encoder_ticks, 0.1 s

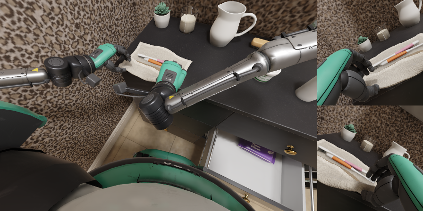R joints 105 5 -116 123 26 -105 136, 417 71 902, 50 9 -86, 86 -15 48, 29, tips 15 25 125, 20 68 125, 4 69 126, -12 67 121, -27 68 110. L joints 53 99 -74 136 -23 -17 112, 451 247 898, 44 -29 -85, -84 22 -50, 30, tips 15 -24 124, 21 -69 126, 4 -69 126, -13 -68 122, -27 -69 110. Torso joints 222. Base. Head 14 55. Camera 131 17 1251, 43 14 -89, 24 -97 -4
3246,2101,727,3450,2345,859,3594,29,15,25,125,20,68,125,4,69,126,-12,67,121,-27,68,110,2651,3175,1201,3594,1784,1851,3324,30,15,-24,124,21,-69,126,4,-69,126,-13,-68,122,-27,-69,110,222,0,0,2048,2207,2674

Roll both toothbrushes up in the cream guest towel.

3256,2135,755,3451,2372,898,3566,27,15,24,125,21,69,125,4,70,126,-12,70,121,-27,72,110,2561,3161,1345,3586,2064,1847,3098,30,15,-22,124,21,-71,126,4,-71,126,-13,-72,122,-27,-73,110,222,0,0,2048,2206,2673
